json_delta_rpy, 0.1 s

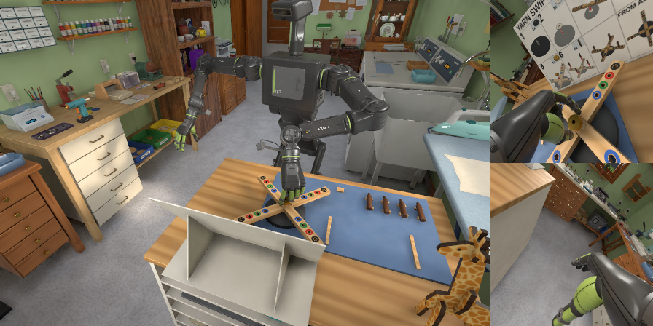R 396 -415 862, 0 0 -100, 100 0 0, 96, tips 15 -12 123, 21 106 124, 4 106 125, -13 107 122, -28 104 102. L 585 228 915, 0 0 -100, -85 -53 0, 7, tips -3 -31 124, 33 -63 125, 7 -44 70, -10 -40 62, -22 -41 56. Base. Camera 1193 465 1503, -69 -46 -56, -54 84 -3

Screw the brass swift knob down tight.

{"left": {"grip": 0.16, "thumb": {"thumb_x": 5.4, "thumb_y": 3.6, "thumb_z": -0.1}, "index": {"index_x": -5.8, "index_y": -3.6, "index_z": -0.1}}}
